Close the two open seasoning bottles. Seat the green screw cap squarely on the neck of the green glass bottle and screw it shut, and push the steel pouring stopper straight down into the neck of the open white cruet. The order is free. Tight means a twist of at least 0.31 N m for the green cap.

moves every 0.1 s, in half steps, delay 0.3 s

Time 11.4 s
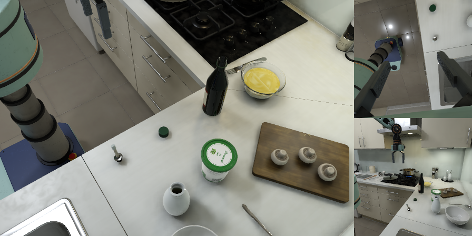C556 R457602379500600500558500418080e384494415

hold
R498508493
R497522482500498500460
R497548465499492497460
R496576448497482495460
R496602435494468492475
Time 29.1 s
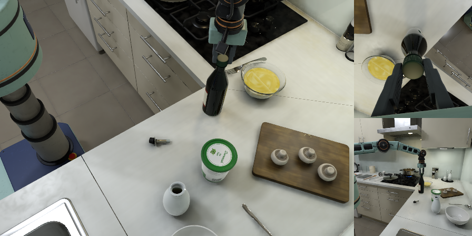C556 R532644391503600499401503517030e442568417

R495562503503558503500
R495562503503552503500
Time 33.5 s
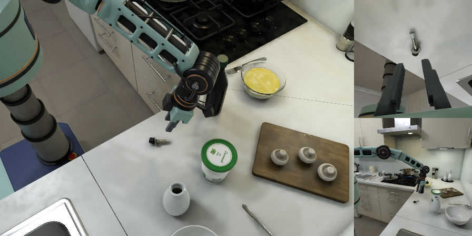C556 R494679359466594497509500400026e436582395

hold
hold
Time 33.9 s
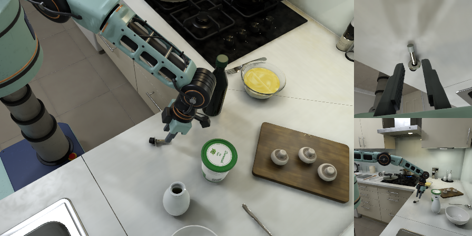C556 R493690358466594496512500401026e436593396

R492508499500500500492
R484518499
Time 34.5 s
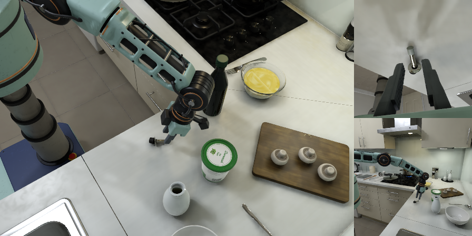C556 R493692358466594496512500401026e436594396

R490526499
R492518499
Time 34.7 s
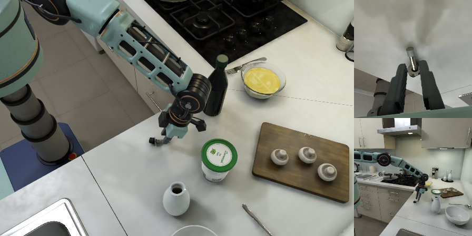C556 R491695358466594496512500401018e435594395

hold
hold
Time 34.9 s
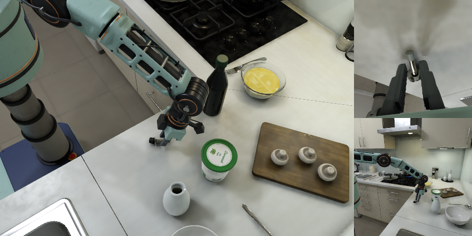C556 R490698358466594496512500401018e435595395

hold
R500500500500500500481
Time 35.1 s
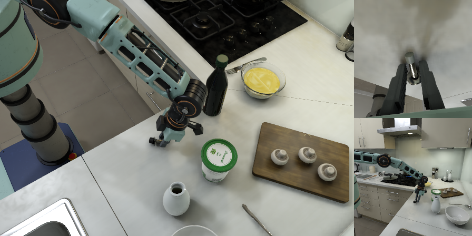C556 R489699358466594496512500401018e435596395

R500500500
R500502500
hold
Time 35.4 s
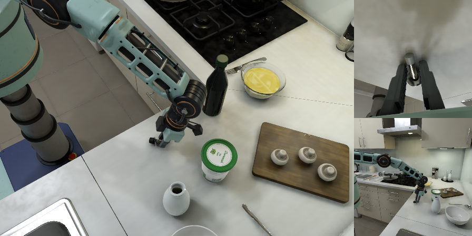C556 R489700358466594496512500401018e435596395

hold
hold
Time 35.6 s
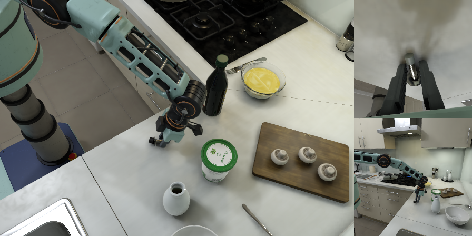C556 R489700358466594496512500401018e435597395

hold
hold
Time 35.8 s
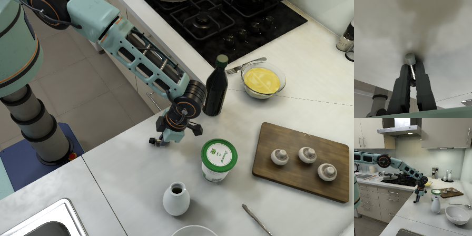C556 R489700358466594496512500401008e435597395

R498484499
R499464496499500497500
R499432485499498496500
R499408472499496491500
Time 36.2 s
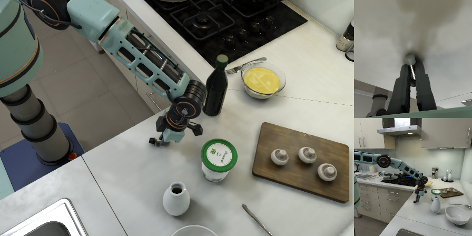C556 R489700358466594496512500401007e435597395

R506398456497488476500e475354462
R510400444494480460500
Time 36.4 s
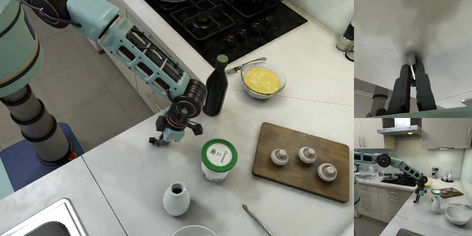C556 R489698358466594496512500401007e435594395

R515410442496472444500
R519420443495466433500
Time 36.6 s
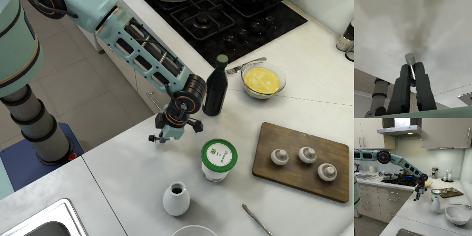C556 R489692356468595495513499401007e435586393

R523426444499464428500
R523430444500464424500
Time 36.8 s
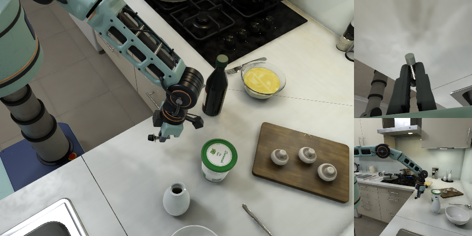C556 R490686353473596494515498401007e433574390

R523434444505464423500
R523436444506464424500
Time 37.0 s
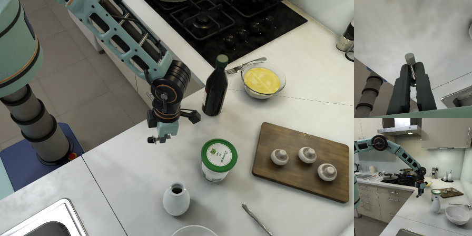C556 R491679348489599491522494403007e427561386

R523436444510464425500
R524434441515464425500e312588342
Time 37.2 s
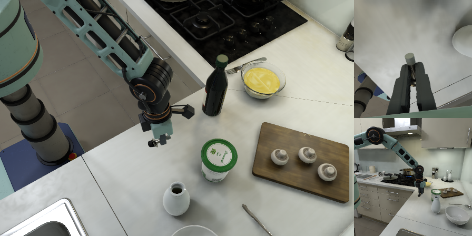C556 R493673343514599491532487406007e419552379

R523432438517462423500
R520428433522464423500
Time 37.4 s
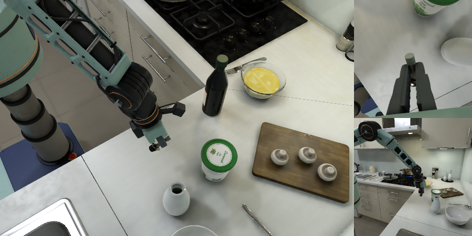C556 R495668339534594495538481409007e409549369

R518426422523464425500
R514428408524468428500
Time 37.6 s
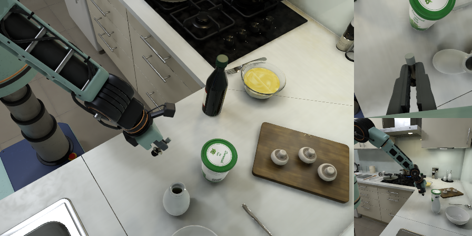C556 R497664336551586502543477413007e396553357

R508446401522474442500
R507474403516482459500
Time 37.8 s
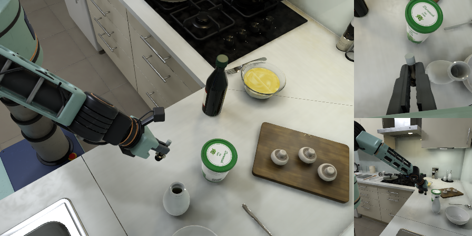C556 R499659332566574512547472416007e382565347

R506500426510490476500
R508518456
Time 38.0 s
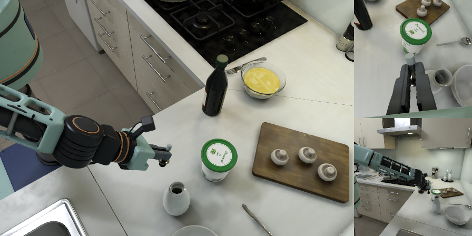C556 R501653326577559523549468419007e372582342

R506520481
R503514492
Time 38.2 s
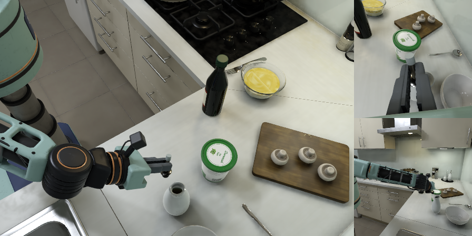C556 R501649319582549530550466420007e372594342

hold
hold
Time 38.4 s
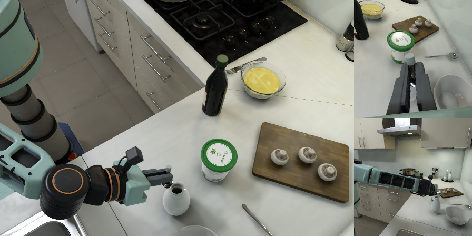C556 R502649313584543533550465421007e376599344

hold
R500500500
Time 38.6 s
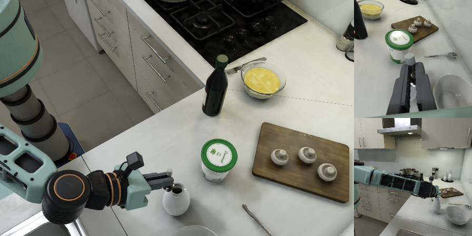C556 R502651312584542534549465421007e378601345

hold
R508500503501500503500
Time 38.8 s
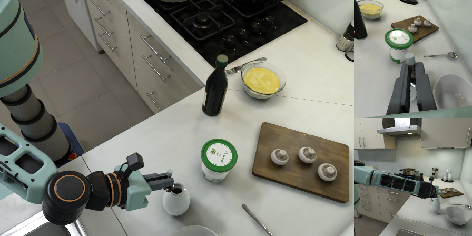C556 R503652312584542534549465420007e378601345

R517502506501500504500
R526504511498500506500
R530508512498500506500
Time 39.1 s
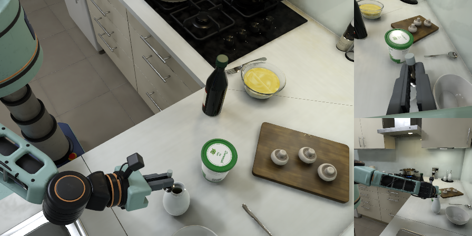C556 R503652312584542534549465420007e378601345

R524512510498500506500
R517518506
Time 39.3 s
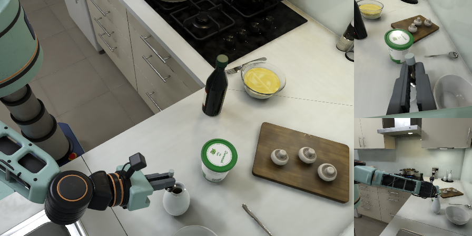C556 R504652312584543534550466420007e379601345

R509524503
R504532501
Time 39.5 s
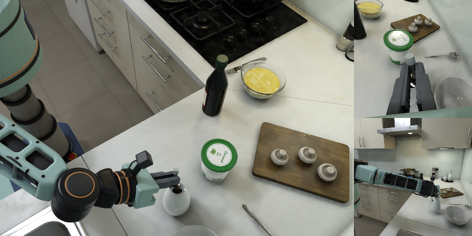C556 R506653313583545534550466421007e382601346

R501532503
R499530502
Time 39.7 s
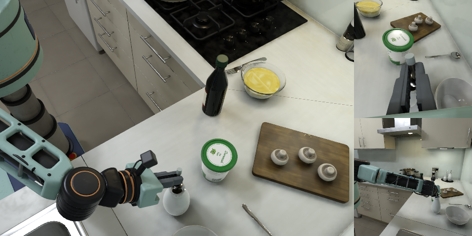C556 R508654314582546534551466421007e385601348

R500526500
R500524500
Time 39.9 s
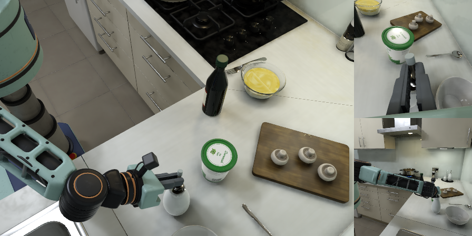C556 R508657314582546534551467421007e386602348

R500522500
R500520500
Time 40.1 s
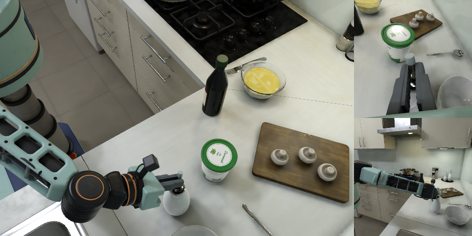C556 R508659314582546533551467421007e387604349

R500522500
hold
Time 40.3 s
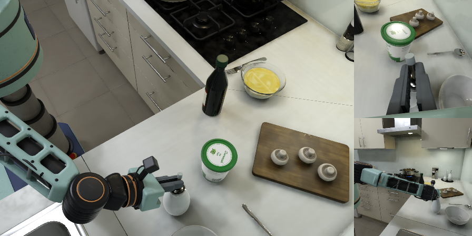C556 R508660314583545533551466421007e388605350

R500514500
R499502502
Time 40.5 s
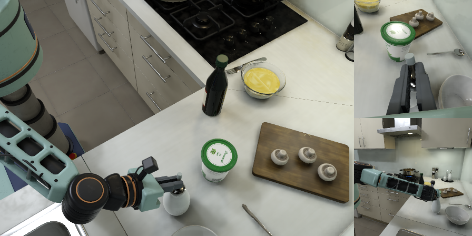C556 R508661314583545533550466421007e388606350

R499496502
hold
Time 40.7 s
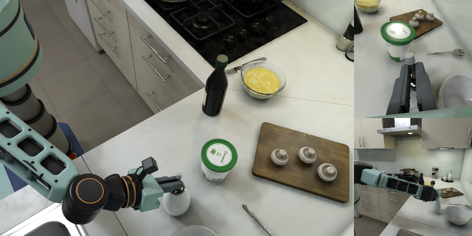C556 R508661314583545533550466421008e388607350

hold
hold
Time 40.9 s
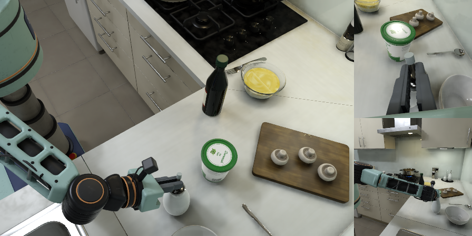C556 R508661314583545534551466421007e388606350

hold
hold
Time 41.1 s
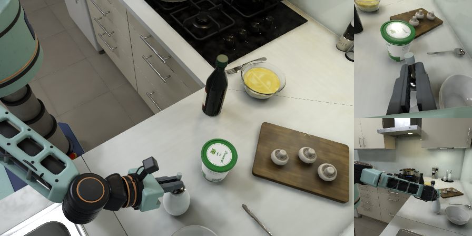C556 R508661314582546533551466421007e387606350

R500496500500500500515
hold
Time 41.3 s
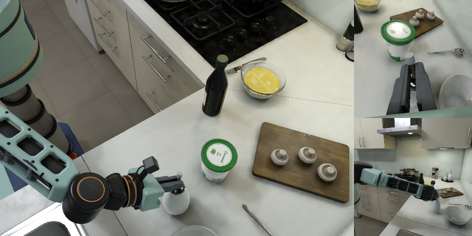C556 R508661314582546533551467421007e387606350

hold
hold
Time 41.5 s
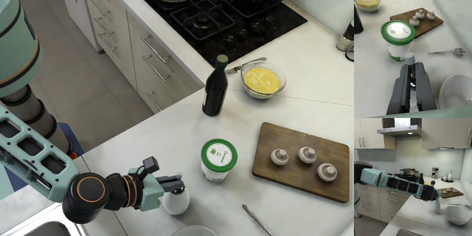C556 R508661314582546534551467421007e388606350

hold
hold
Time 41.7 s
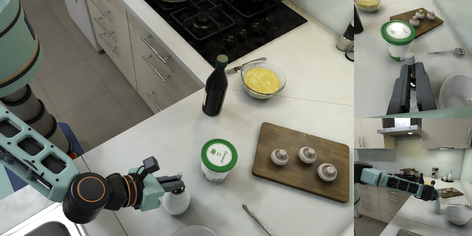C556 R508661314582546533551467421012e388605350

R494498498
R483490494
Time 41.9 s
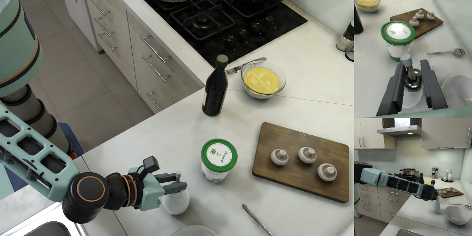C556 R508660314582546533551467421023e388605350

R468476487500500500540
R450456479500500500540
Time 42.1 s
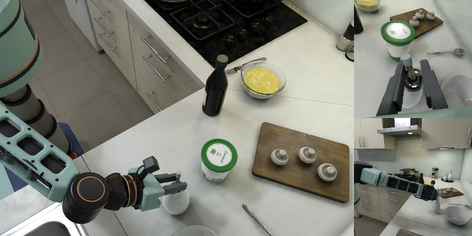C556 R508661314582546533551467421023e388605350

R437438475500500500540
R435424474500500500540
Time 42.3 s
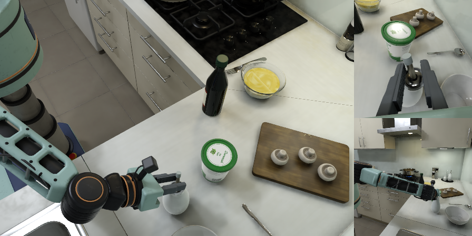C556 R507660314582546533551467421023e387605349

R442418478500500500540
R455420483500500500534
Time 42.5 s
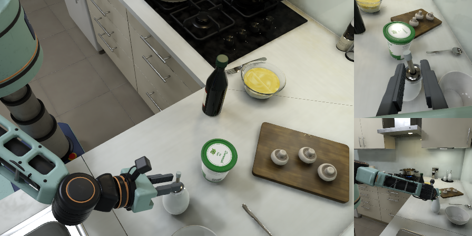C556 R504658312582546533551467421023e383603347

R468430489
R479446493
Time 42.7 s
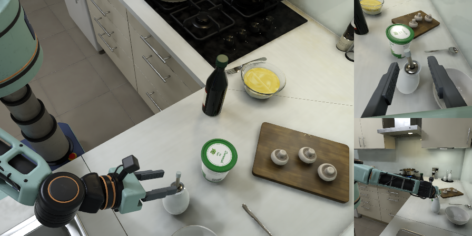C556 R498651310582546533551466421059e376599344

R489462496
R494478498
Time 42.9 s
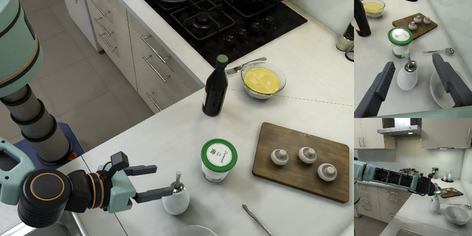C556 R495644308582546533550466420067e371594342

R496488499
hold
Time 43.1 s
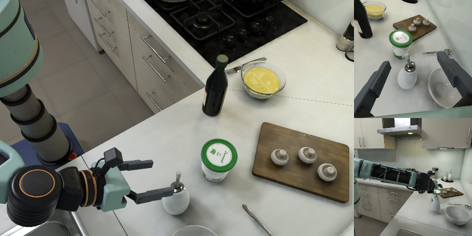C556 R493640308582546533551467420080e369591341

hold
hold
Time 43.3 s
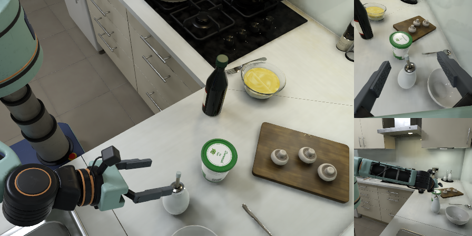C556 R493638308582546533551467421080e368589341

hold
hold
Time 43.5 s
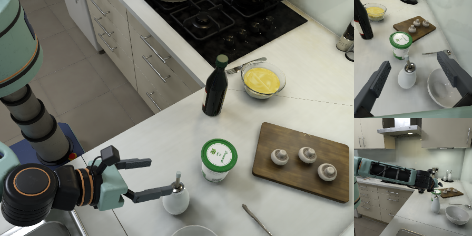C556 R492638308582546533551467421080e368589340

hold
hold
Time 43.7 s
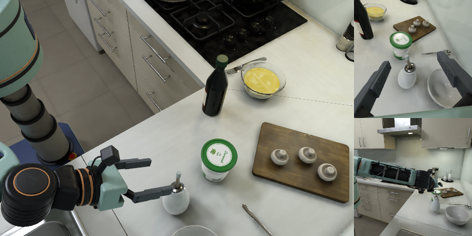C556 R492638308582546533551467421080e368589340

hold
hold
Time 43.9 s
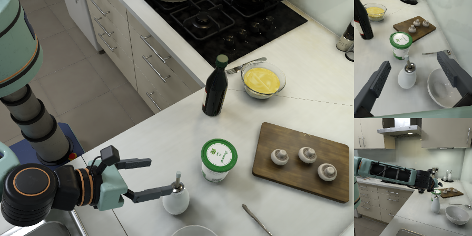C556 R492638308582546533551467421080e368589340

hold
hold
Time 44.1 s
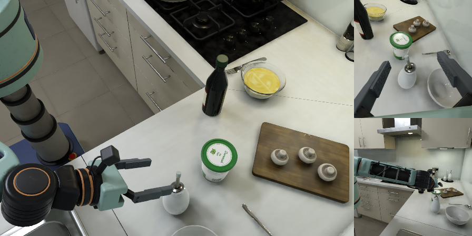C556 R492638308582546533551467421080e368589340

done
